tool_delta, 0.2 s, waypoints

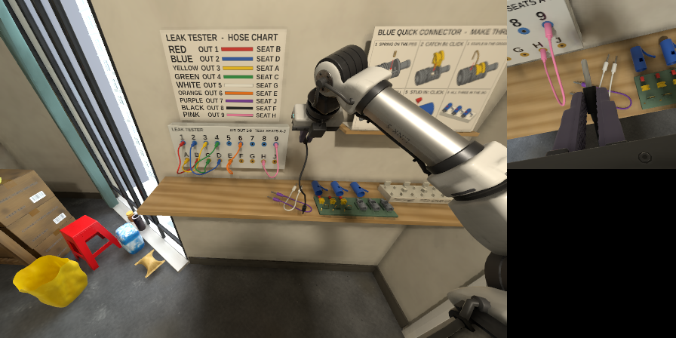R 156 194 474, 3 79 61, 100 0 -5, 12. Base. Camera 1365, 0 54 84, 100 0 0

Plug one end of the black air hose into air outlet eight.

R500500500500500500488 B500527500
